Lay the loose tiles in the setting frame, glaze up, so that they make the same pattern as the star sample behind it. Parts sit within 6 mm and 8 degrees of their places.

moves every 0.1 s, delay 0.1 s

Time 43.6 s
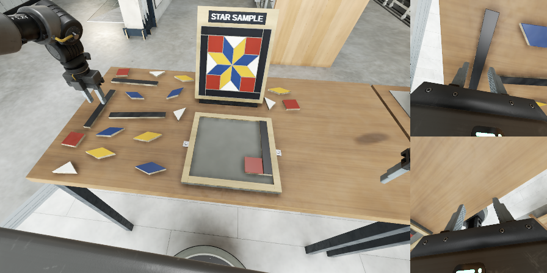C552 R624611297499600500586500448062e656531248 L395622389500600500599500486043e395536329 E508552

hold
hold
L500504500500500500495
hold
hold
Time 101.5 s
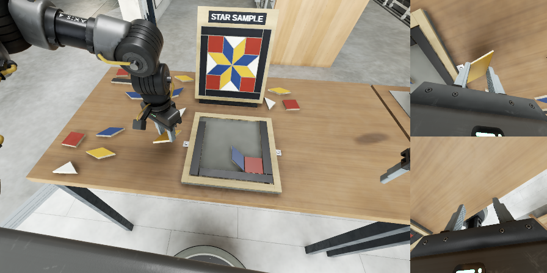C552 R624612297499600500586500448062e656531248 L473618343501600500424500565037e417526335 E508552

L540502493500518500500e540495505
L542503493500518500500
L543503492500518500500
L543504493500517500500
L543504493501517500500
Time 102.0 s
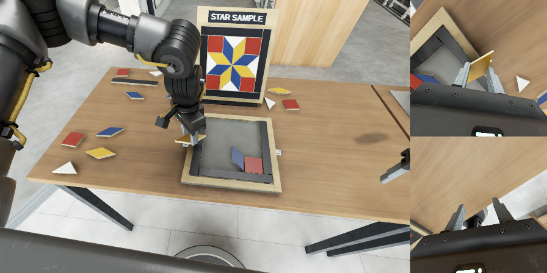C552 R624612297499600500586500448062e656531248 L493617340500600499447500584037e437525337 E508552

L543504494500518499500e542497497
L542504493500518499500
L541504493500518500500
L541504492500518500500
L542504493500518500500
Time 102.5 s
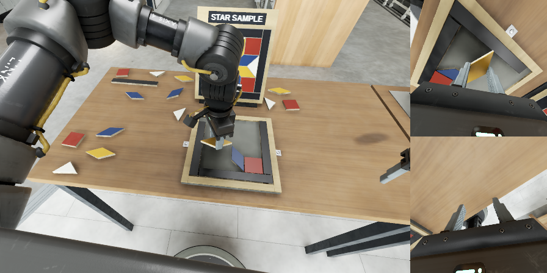C552 R624612297499600500586500448062e656531248 L513618336500600499474501597037e457525334 E508552

L541505494500517499500
L539507494501517499500
L534508494501517500500
L527509495501516500500
L519510497500513500500
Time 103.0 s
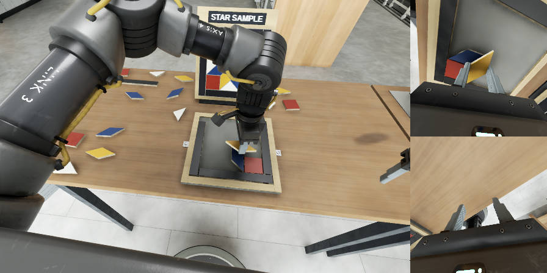C552 R623612297499600500586500448062e656531248 L531619333500600500503500600037e474526329 E508552

L510510499500508499500e512501494
L505509500500504500500
L501507500500502500500
hold
hold
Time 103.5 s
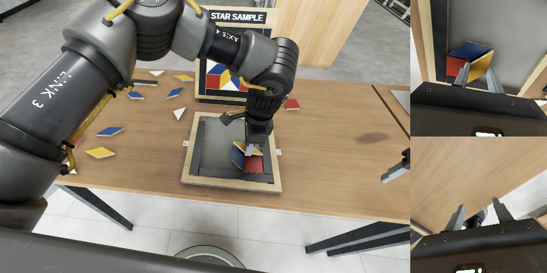C552 R623611297499600500586500448062e656531248 L534621333500600500511500599037e478526327 E508552

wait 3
L500504499
hold
L501506499
L501507500
L501509499501499500500
L500509499
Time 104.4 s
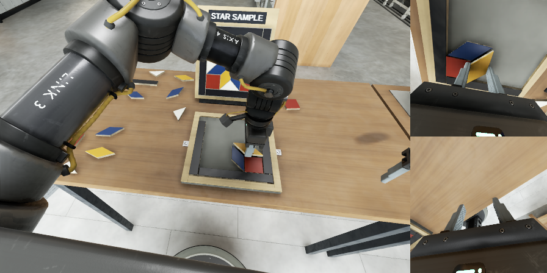C552 R624611297499600500586500448062e656531248 L534622333500600500511500599037e478527327 E508552

L500509499
L500508500
L500507500
hold
hold
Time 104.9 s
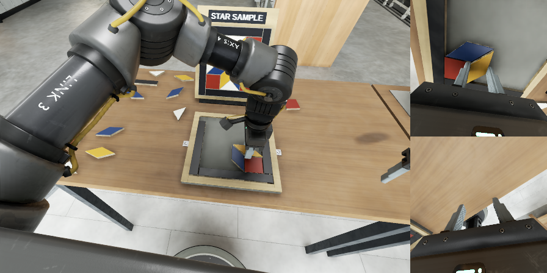C552 R624611297499600500586500448062e656531248 L534624333500600500510500599037e479528327 E508552

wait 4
L499504500
hold
hold
hold
L500503500500500499514
L500503500500500499508
hold
hold
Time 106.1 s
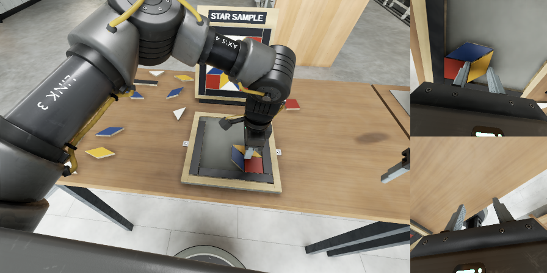C552 R624611297499600500586500448062e656531248 L534624333501600500510499599045e478528328 E508552

hold
hold
hold
L499501500
L499497500
L500493500
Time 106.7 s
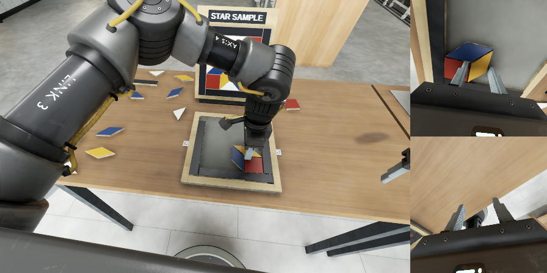C552 R624611297499600500586500448062e656531248 L534623333501600500510500599045e478528328 E508552

L500490500
L499488501500501500500
L496489501500503501500
L494491501500505501500
L491495502500509500500
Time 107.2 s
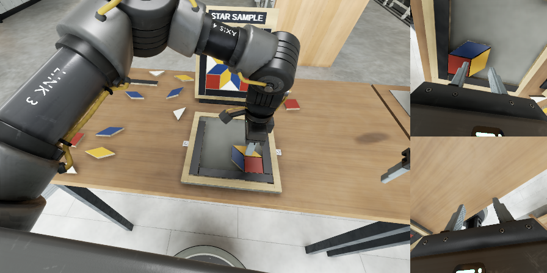C552 R624611297499600500586500448062e656531248 L533617333500600500513500599045e476523327 E508552

L487498503500512500500
L481502504500515500500
L477503505500517500504
L472504505500519500500
L468504506500520500500e473489506
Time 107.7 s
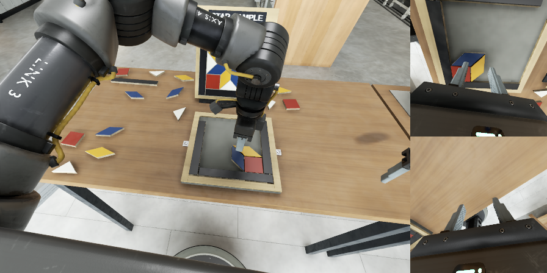C552 R624611297499600500586500448062e656531248 L526614335500600501535499594049e468519329 E508552

L463505507500520500500
L461504508500520500500
L459504508500520500500
L459504508500521500500
L458505508500521500500
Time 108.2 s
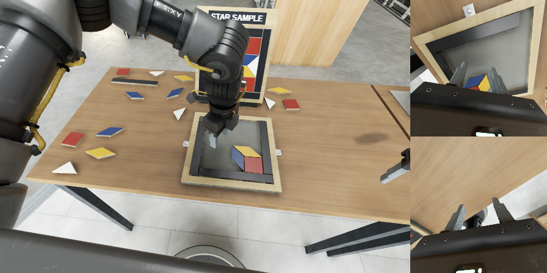C552 R624611297499600500586500448062e656531248 L507615338501600501564499577049e451516332 E508552

L458504508500520500500e466491500
L458504508500520501500
L458503508500520501500
L458504508500520500500
L458503509500520500500
